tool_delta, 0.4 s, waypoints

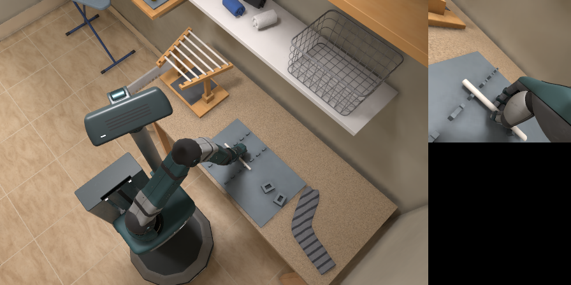R 81 1494 596, 0 100 0, 74 0 67, 8, tips 15 36 124, 22 58 125, 4 59 125. Base. Camera 1531, -2 91 41, 100 3 0

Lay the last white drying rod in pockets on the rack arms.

R498497354500500501492t501509497i499495498m500498499 B500500500
